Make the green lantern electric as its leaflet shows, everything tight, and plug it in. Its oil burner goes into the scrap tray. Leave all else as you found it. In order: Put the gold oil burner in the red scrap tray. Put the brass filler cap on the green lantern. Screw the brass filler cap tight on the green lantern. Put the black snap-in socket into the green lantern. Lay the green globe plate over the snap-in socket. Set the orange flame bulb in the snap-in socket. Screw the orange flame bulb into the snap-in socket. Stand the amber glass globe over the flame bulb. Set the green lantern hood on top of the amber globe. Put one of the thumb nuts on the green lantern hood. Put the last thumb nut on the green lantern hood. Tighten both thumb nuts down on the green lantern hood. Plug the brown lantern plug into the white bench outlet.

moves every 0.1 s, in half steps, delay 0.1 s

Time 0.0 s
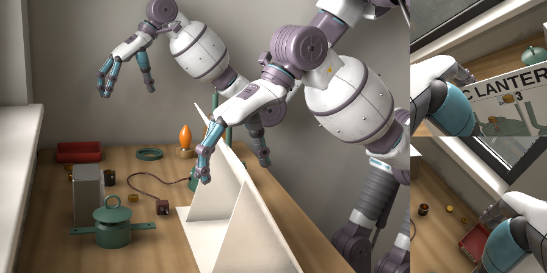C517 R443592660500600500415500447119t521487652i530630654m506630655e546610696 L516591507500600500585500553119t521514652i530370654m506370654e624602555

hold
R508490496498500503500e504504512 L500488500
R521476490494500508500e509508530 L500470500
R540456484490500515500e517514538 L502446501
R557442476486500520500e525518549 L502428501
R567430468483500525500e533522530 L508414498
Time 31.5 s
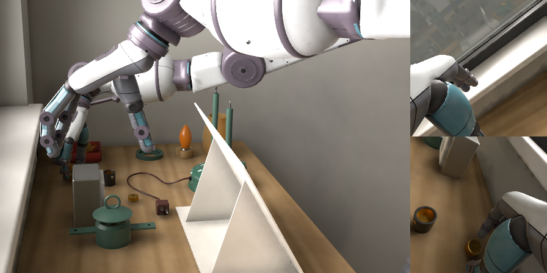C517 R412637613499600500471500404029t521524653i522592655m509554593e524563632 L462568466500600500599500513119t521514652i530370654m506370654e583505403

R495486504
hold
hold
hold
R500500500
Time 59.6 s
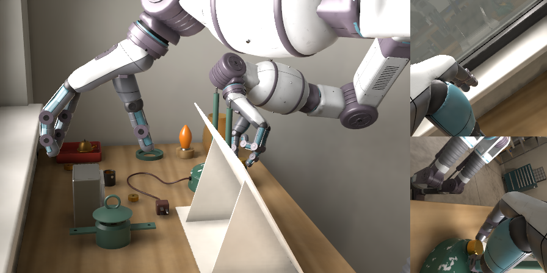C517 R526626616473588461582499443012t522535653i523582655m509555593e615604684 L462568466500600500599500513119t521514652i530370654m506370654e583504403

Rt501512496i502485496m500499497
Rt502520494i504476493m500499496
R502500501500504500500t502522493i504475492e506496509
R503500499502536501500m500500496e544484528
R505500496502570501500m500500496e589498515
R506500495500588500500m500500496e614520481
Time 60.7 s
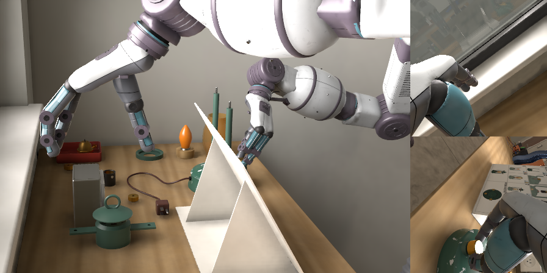C517 R526626615455589494513500401010t521537653i523579655m509554582e643611676 L462568466500600500599500513119t521514652i530370654m506370654e583505403

R500500493501574503500e561544389
R498500492502570501500e549544378
R498500492502568501500e538538376
R497500493502562501500e528524413
R499500494502540501500e515510460
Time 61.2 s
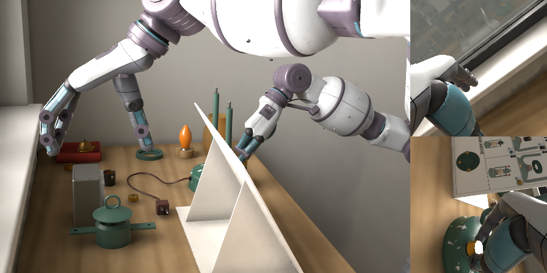C517 R526626615459589522453500412010t521536653i524579655m509555580e657621648 L462567466499600500599501513119t521514652i530370654m506370654e583504403

Re507502490
R500500500499504502500
hold
hold
Rt502512497i502489497
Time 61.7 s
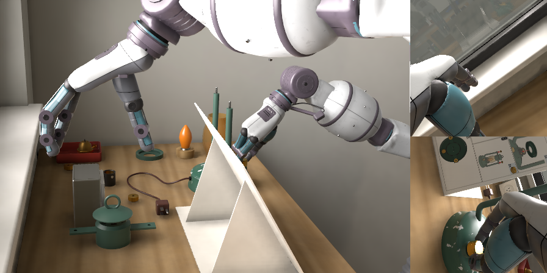C517 R526626614463588528438499422010t521536653i523579655m509555580e659623643 L462568466500600500599500513119t521514652i530370654m506370654e583504403

R500500500500496500500t500501500i500500501
R502500501500474500500t500499500i500501500
R502502504501450498500
R502502508501436498500t500500499i500501499e469450638
R500502510500432500500e460446630
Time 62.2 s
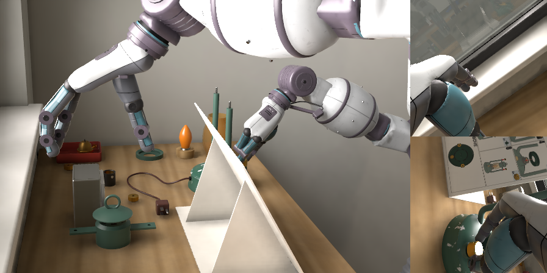C517 R527626614459588523452500412014t521533653i523580655m509555580e657619654 L462568466500600500599500513119t521514652i530370654m506370654e583504403

R502500508498430499500t500496500i499505500m500500501e451442622
R502500508498428499500t500495500i499507500m500499506e440440614
R499498509498424499500m500498509e425442599
R498502511498422499500i499502500m500499509e415448582
R493500510498418499500m500500507e401452568
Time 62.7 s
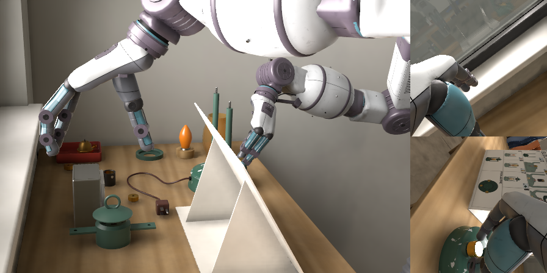C517 R527626615453588495511501401021t521529653i522588655m509554585e644605683 L462567466499600500599501513119t521514652i530370654m506370654e583504403

R493500510499414497500t500500501i500499500m500500503e388454554
R493500507499410497500m500501502e376458539
R493500507499412497500e378466523
R494500505499442497500m500501501e417478509
R496498502501474498500
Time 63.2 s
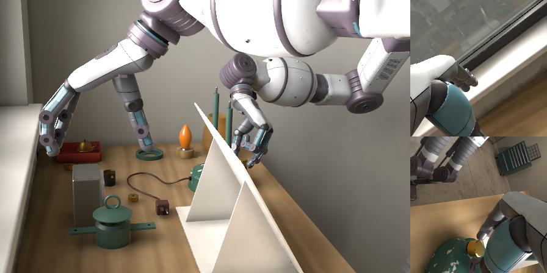C517 R526626616468588464575500434022t521529654i522587655m509554592e618594696 L462568466500600500599500513119t521514652i530370654m506370654e583504403

hold
R503500499
hold
hold
Rt500503500i500498500
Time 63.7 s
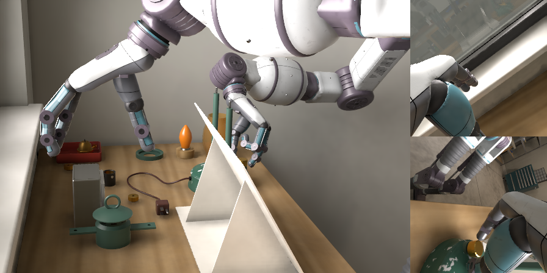C517 R526626616473588461582500443022t521529654i522587655m509554592e613593696 L462567466499600500599501513119t521514652i530370654m506370654e583504403

Rt501507500i501495500
Ri501492500
Rt500506500i500495500
Rt500505500i500498500
Rt500504499i501495499
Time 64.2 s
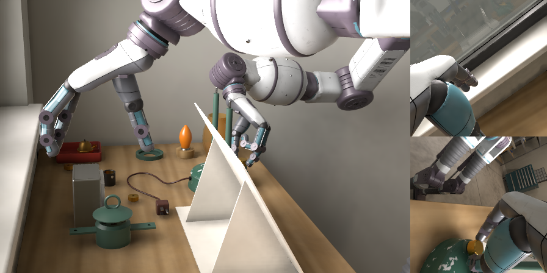C517 R526626616473588461582500443012t522535654i523582655m509555592e613593696 L462567466500600500599500513119t521514652i530370654m506370654e583504403

Rt501512496i502486496m500500497
Rt502520493i504478493m500499496
R500500500500506500500t502523492i504476492m500500496
R504500498500538500500m500500496
R506502495500572500500t502522493m500500496e594524489
R507500493500588500500m500500496e618534476
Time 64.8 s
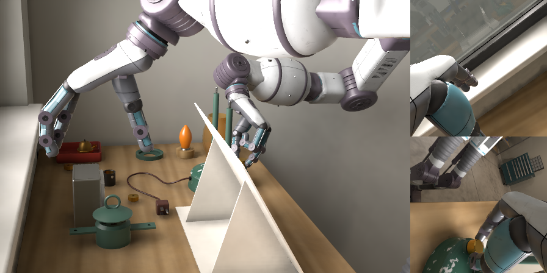C517 R526626616468589467572500430009t522538653i524580655m509554587e617594696 L461568466500600500599500513119t521514652i530370654m506370654e583504403

R507500493499588502500m500500496e615538462
R503500492499584502500e606540451
R503500492499580502500m500500496e596546437
R501500491502576501500e583550421
R500500490502574501500e572556404
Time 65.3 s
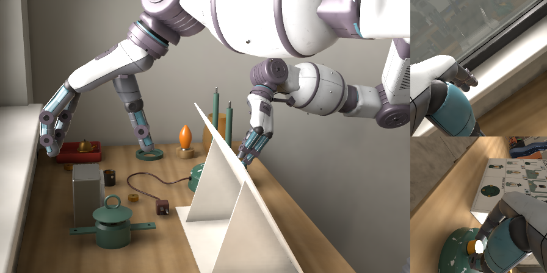C517 R526626615454589496507499400009t521537653i524580655m509555581e642603686 L462568466499600500599501513119t521514652i530370654m506370654e583505403

R498500492501572503500m500501498e562558392
R498500492501570503500e553560379
R498500492502568501500e540558367
R496500492502562501500e528550367
R499500494502542501500
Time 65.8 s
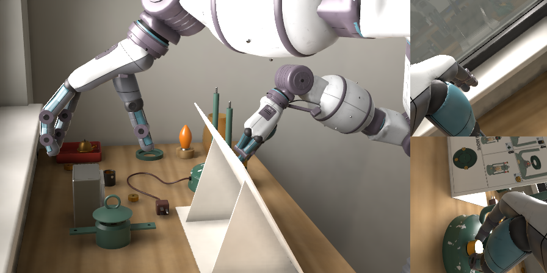C517 R526626615460589524448500414010t521537653i524580654m509556578e656617659 L462567466499600500599501513119t521514652i530370654m506370654e583504403

hold
hold
hold
hold
hold
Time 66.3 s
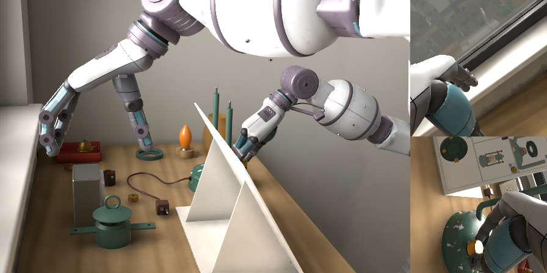C517 R526626615463588529438500422010t521537653i524580654m509556578e659621647 L462567466500600500599500513119t521514652i530370654m506370654e583504403

hold
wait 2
R501498498t502512497i501489497
R501498498500496500500t500499500i500499500
R502498501500476500500i500501500
R502500504500450500500e478460611
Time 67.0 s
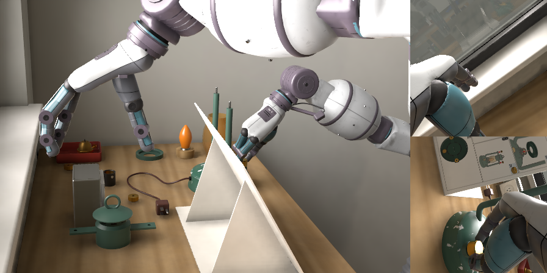C517 R526626614463588529439500421012t521535653i523580655m509556578e659621648 L462568466500600500599500513119t521514652i530370654m506370654e583504403

R502500508500436500500t500501500i500501500e468444636
R500502510498432499500t500501500i500501500e458438633
R499500509498430499500t499496500i499505500m500500501e447434624
R499502509498426499500t500494500i499507500m500499507e436436611
R497500508498424499500m500498509e425438596
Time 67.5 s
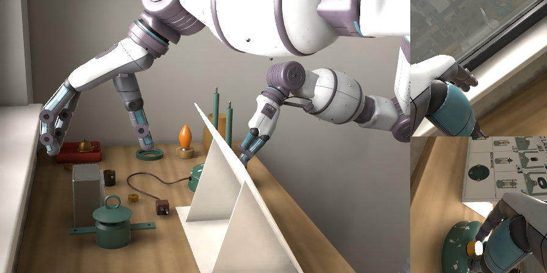C517 R527626615453588508485501401016t521533654i523583655m509556578e651608677 L462567466500600500599500513119t521514652i530370654m506370654e583504403

R499502509499422497500t500498500i499501500m500498509e414444580
R496498509498418499500i500499500m499500507e401450563
R495500511498414499500m499501505e390456548
R492500509499410497500m500501503e378462533
R490500508499412497500m500501502e377468518
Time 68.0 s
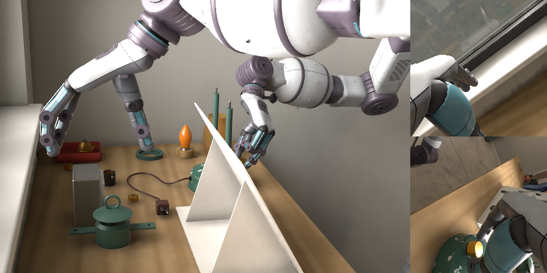C517 R527626615459588476552500415022t521528654i522587655m508554591e629595696 L462568466500600500599500513119t521514652i530370654m506370654e583504403

R492500504499442497500
R498500503501476498500m500500501
hold
hold
hold
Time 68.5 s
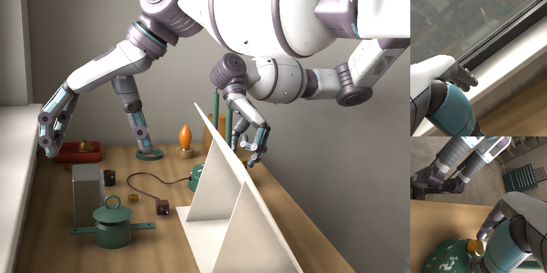C517 R526626616473588461582500443022t521529654i523587655m509554593e613591699 L461568466500600500599500513119t521514652i530370654m506370654e583504403

R498502499t500505500i500497500
Rt500508500i500493500
Ri501490500
Rt500505500i501495500
Rt500501500i500501500
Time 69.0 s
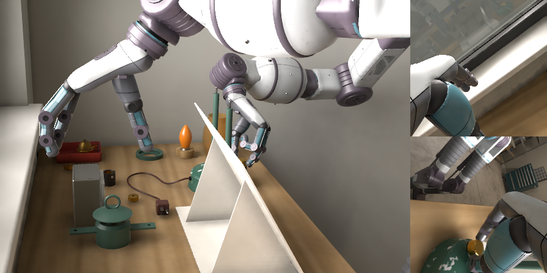C517 R526626616473588462582500443013t521535654i523582655m509554593e613591698 L462568466500600500599500513119t521514652i530370654m506370654e583504403

Rt501508498i501491498m500500498
Rt502517495i503482495m500499496
Rt502523492i504475492
R501500498500518500500m500500496
R505500496500554500500t502523493i504475492m500500496
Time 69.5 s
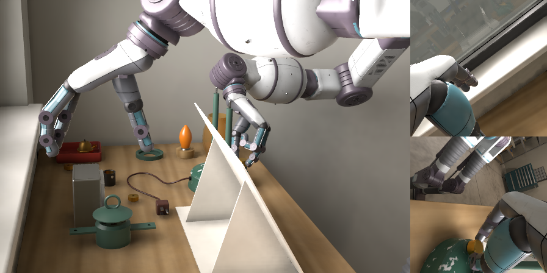C517 R526626616473588462582500442009t522538653i523580655m509553589e613591698 L462568466500600500599500513119t521514652i530370654m506370654e583504403

R507500493500582500500m500500496e609524489
R507500493500590500500m500500496e617534473
R505500493499586502500e612540460
R503500492501582503500i503477492m500500496e601544448
R501502491501578503500e591550434
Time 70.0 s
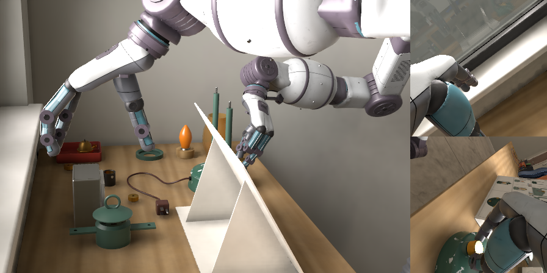C517 R527626615456589487527500404010t521537653i524579655m509554583e635597694 L462568466499600500599501513119t521514652i530370654m506370654e583504403

R501500491501576503500m500501497e579556416
R500500493499574502500e569562399
R498500492502570501500e557566384
R497500493502568501500t504524492m500501498e545564373
R496500492502568501500e536562362
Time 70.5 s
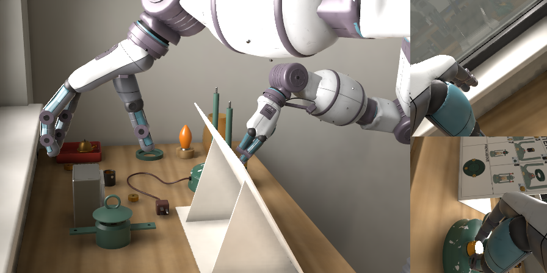C517 R527626615457589517464500407010t521536653i524579655m509555580e653611673 L462567466499600500599501513119t521514652i530370654m506370654e583504403

R497500493502554501500e524548383
R498500496502528501500e511526435
hold
hold
hold
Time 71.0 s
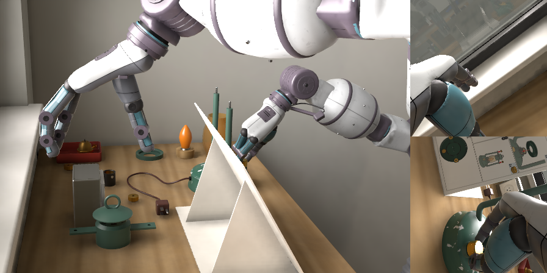C517 R526626614463589529438500422011t521536653i524579655m509556578e658620651 L462568466500600500599500513119t521514652i530370654m506370654e583504403

hold
Re503510468
Re506518438
Re505522421
Re502520419
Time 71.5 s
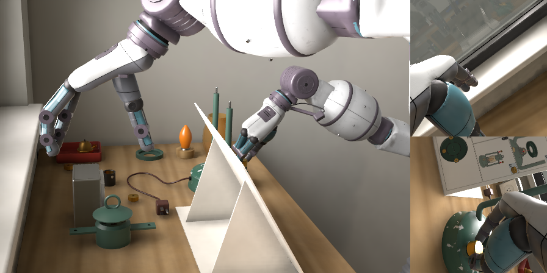C517 R526626614463588529438500422011t521536653i524579655m509556578e659622645 L462567466500600500599500513119t521514652i530370654m506370654e583504403

Re500520418
Re499518417
Re496514417
Re494510421
Re493506447
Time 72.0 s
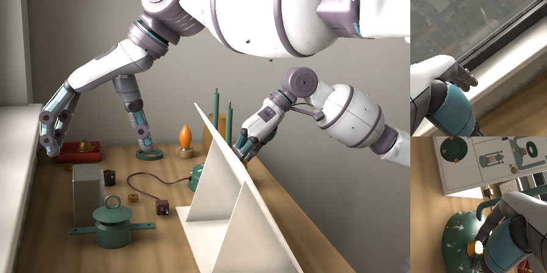C517 R526626614463588529438500422011t521536653i524579655m509556578e659626625 L462567466499600500599501513119t521514652i530370654m506370654e583504403

hold
hold
hold
Rt503515496i502487496e501498513
R500500500500498500500t500503500i500498500e502496536
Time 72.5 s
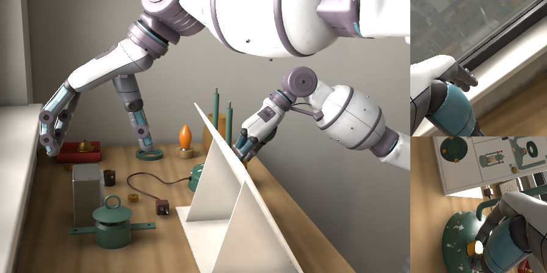C517 R526626614463588529438500422011t521536653i524579655m509556578e658627618 L462567466500600500599500513119t521514652i530370654m506370654e583504403

R502500501500484500500t500499500i500501500e500490585
R502500504500468500500
R501500506500456500500t500500499i500501500
R501502506498446499500
R503502507498436499500t500496500i500503500e464470621
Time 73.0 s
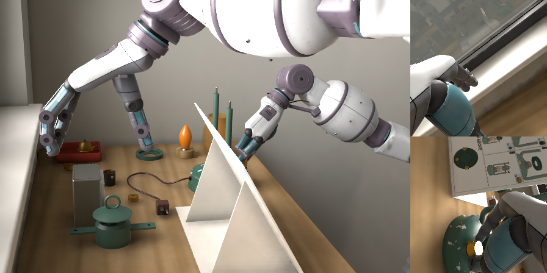C517 R526626614458588521457501410014t521534653i523582655m509556578e657624638 L462567466499600500599501513119t521514652i530370654m506370654e583504403

R502500508498430499500t500494500i499506499m500499506e453466618
R499498509498428499500m500499507e442464610
R496500509498424499500t500498500i499503500m500500507e429460604
R496502509498422499500m500500508e419460595
R496500509498418499500m500500503e405460586
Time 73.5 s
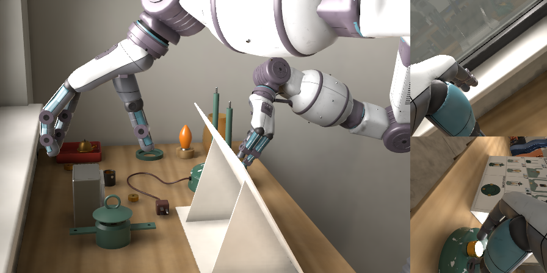C517 R527626615453588492518501402022t521528653i522587655m509555586e645616666 L462567466500600500599500513119t521514652i530370654m506370654e583504403

R494500508499414497500m500500503e394458573
R492498509499410497500m500500503e381456562
R490498508499412497500e382458545
R495502507499442497500
R496498502498474499500m500500502
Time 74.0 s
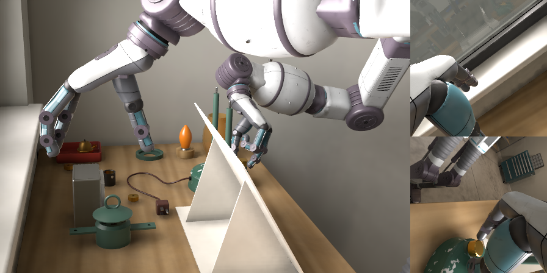C517 R526626616471588463579500439022t521529653i522587655m509554592e620605684 L462568466500600500599500513119t521514652i530370654m506370654e583504403

hold
hold
hold
Rt500503500i500496500
Rt500507500i501493500
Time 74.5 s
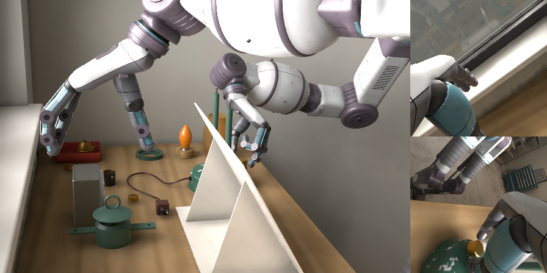C517 R526626616473588461582500443022t521529653i522587655m509554593e615604685 L462567466499600500599501513119t521514652i530370654m506370654e583504403

Rt500510500i501490500
Rt500504500i501494500
Rt500503500i500500499
Rt501506498i502490497m500500498
Rt502516496i503482495m500499496
Rt502522493i504475492
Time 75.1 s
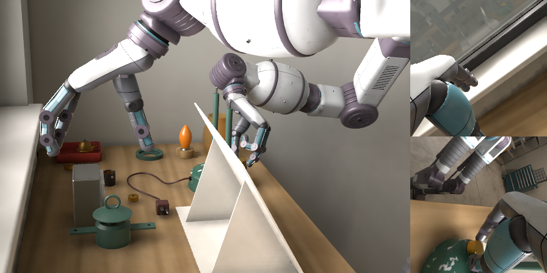C517 R526626616473588461582500443012t521536653i523582655m509554593e615604684 L462567466500600500599500513119t521514652i530370654m506370654e583504403

R503500499501520498500m500500496e523486520
R505500496501556498500m500500496e567490522
R506500495500582500500m500500496
R507500493499590502500m500500496
R504500491501586503500e611540443
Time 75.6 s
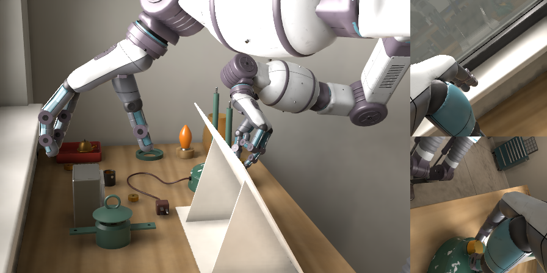C517 R526626615464589472560499420009t521537653i523580655m509554586e626603686 L462568466500600500599500513119t521514652i530370654m506370654e583504403

R502500489501582503500t503521493m500500496e602544429
R501500491499580502500e591546417
R500500493499578502500t503523493i503478493m500500497e579546406
R497500493501574503500t505523493m500501498e566546392
R497500493501570503500e554544382
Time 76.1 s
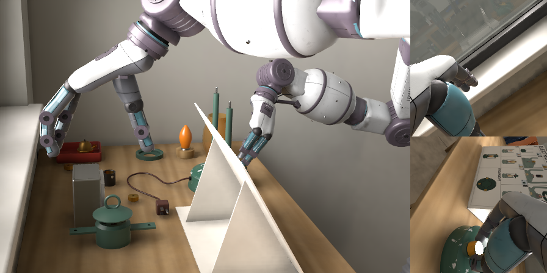C517 R527626615454589503493500400010t519536653i524578654m509554581e649614669 L462568466500600500599500513119t521514652i530370654m506370654e583504403

R497500493502568501500m500502498e543542372
R497500493502568501500e532532393
R499498494502554501500e520516439
R502498497502528501500t509524493i503480494e510506478
R503498499e505500493
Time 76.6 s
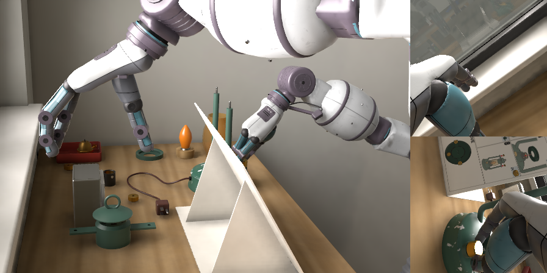C517 R526626614463589527441500419010t516536653i524577654m509556578e658623644 L462568466500600500599500513119t521514652i530370654m506370654e583505403

Re502500497
Rt511524493
hold
Le499480502
Le497460505
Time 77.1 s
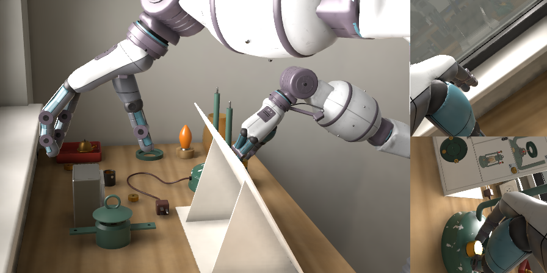C517 R526626614463589528438499421010t517536653i523578654m509556578e659623643 L462568466500600500599500513119t521514652i530370654m506370654e583504403

Le497450508
Rt512524493 Le497450508
Le498450511
Le495452511
Le495446514
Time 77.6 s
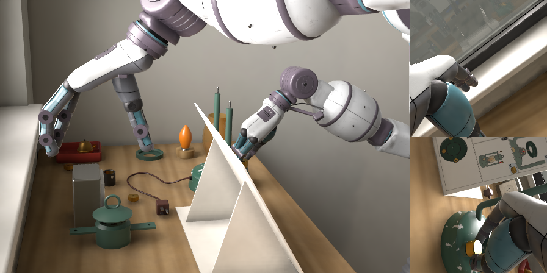C517 R526626614463589528438499421010t519537653i523578655m509556578e659623643 L462568466500600500599500514119t521514652i530370654m506370654e582494405

Le494450515
Le495446518
Le493444522
Le493448522
Le494454520
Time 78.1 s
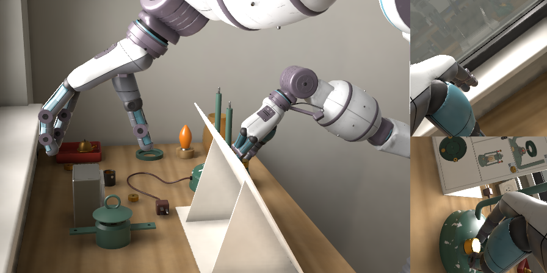C517 R526626615463588529438500422009t523538653i523578655m509556578e659623643 L462568466500600500599500513119t521514652i530370654m506370654e581480409

hold
hold
hold
hold
Rt505521493
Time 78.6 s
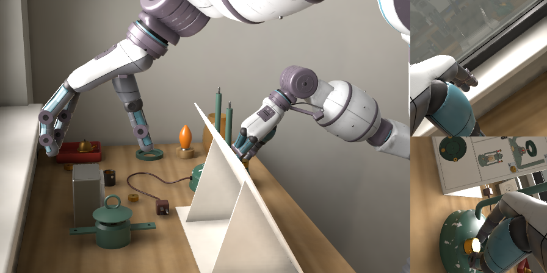C517 R526626615463588529438500422009t523538653i523578655m509556578e658623643 L461567466499600500599501513119t521514652i530370654m506370654e581474411

hold
hold
Li501500500m501500500
Li503500500m502500500
Li503500500m503500500
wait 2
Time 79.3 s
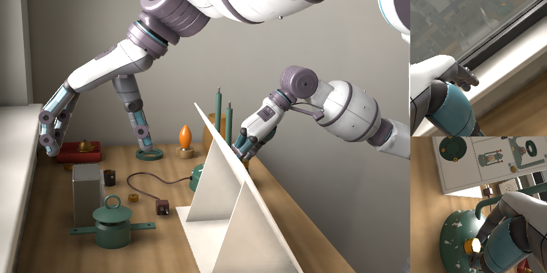C517 R526626615463588529438500422009t523538653i523579655m509556578e658623643 L462568466500600500599500513119t521514652i533371654m508370654e581474411

Li501500500
hold
Rt504520493 Li500501501
Rt502510497i501490497 L499504512500502500500t500497501i500506501m500504500
R503502495500500500500t501500500i500500501 L496510531500506500500t500493501i500510501m500507500e484526502
Rt501500500i500501500 L491520556500510500500t500490501i500511500m500510500e472550503
R502502497t501500500 L487528573500514500500t500490500m500511500e462552510
R506494495t501500500i500500499 L484538591500518500500t500490500i500505499m500511500e448534527
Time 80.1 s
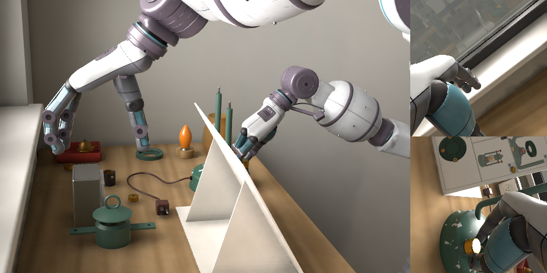C517 R526626615463588529437499422012t522536653i523580656m509556578e659623643 L461569472500600500600500510107t522506653i533382656m509377654e578479411

R512472489t501499500i500501500 L481536603500520500500t500490500i500507500m500511500e441518540
R515456496498498499500t501496500i500504500m500500502 L481536610500522500500t500489500i500509500m500510500e437512549
R512460508496496499500t500492500i499508500m500499507 L482536609502522501500t500489500i500511500m500510500e440514553
R505482511t499489500i499510500m500498509 L488532581502516501500t500489500i500511500m500511500e456512540
Ri499508500m500498509 L495518540t500501500i500499500m500501500
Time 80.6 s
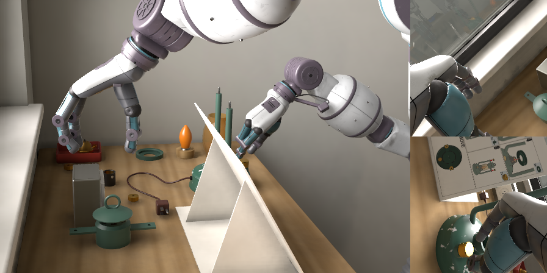C517 R529619614463589528438499421019t523531653i523585655m509556581e657623644 L456578497500600499600500492076t522490653i533394655m509394654e563484422

R500502500500500500500m499500507 Lt500493500i500503500m500504500
R499498497 Lt499500500m500502500
Rm500500503 Lt500496500m500505500
Rm500500502 L500502500t500501500i501500500m500501500
Lt501488499i500505499m500505499
